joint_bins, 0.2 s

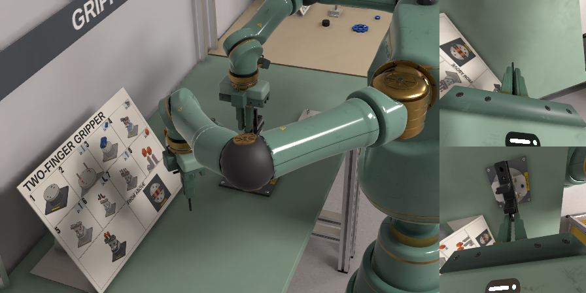R joints 98 2 -100 85 -116 96 -36, 426 55 1037, 1 0 -100, -100 0 -1, 9. L joints 96 57 -101 102 117 -95 -59, 463 306 1015, 0 0 -100, -73 68 0, 4. Torso joints 398. Base. Camera -87 1283 1923, 35 -74 -58, -92 -39 -6

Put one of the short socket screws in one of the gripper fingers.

126 129 128 129 128 126 127 0 128 128 128 128 128 128 128 0 128 128 128 128
